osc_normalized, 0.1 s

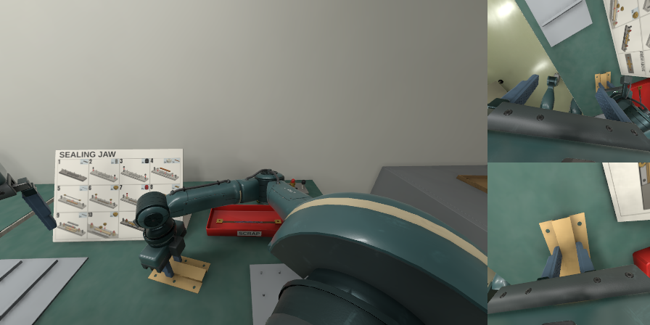R 405 -157 848, -1 -1 -100, 42 -91 1, 28. L 479 43 1088, 0 0 -100, 0 -100 0, 110. Base. Head -51 28. Camera 86 -71 1311, 55 -69 -47, -78 -63 0

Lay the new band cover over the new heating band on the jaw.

[-0.020, -0.024, 0.044, 0.000, 0.000, 0.000, 0.60, 0.000, 0.000, 0.000, 0.000, 0.000, 0.000, -1.00, 0.000, 0.000, 0.000, 0.000, 0.000]
